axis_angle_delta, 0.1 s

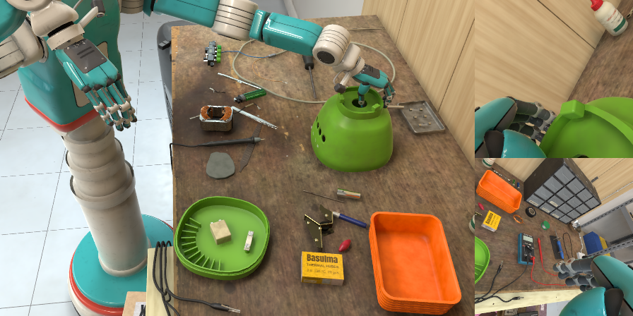R 363 -145 347, 0 0 -100, 100 0 0, 63, tips 10 -8 81, 14 69 82, 3 70 83, -8 70 80, -19 69 68. L 532 360 118, 18 10 -98, -85 -49 -21, 32, tips 10 -7 82, 13 -49 82, 3 -49 83, -8 -50 80, -18 -52 72. Camera 788 -404 728, -44 54 -71, 78 63 -1

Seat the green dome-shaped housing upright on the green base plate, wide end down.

right rotation: 0.36 -0.93 0.05 0.1
left position: 0.0 0.0 0.0; gripper: 3.0; thumb: 0.0 0.1 0.0; index: 0.0 0.4 0.0; middle: 0.0 0.5 0.0; ring: 0.0 0.4 0.0; little: 0.0 0.2 0.0
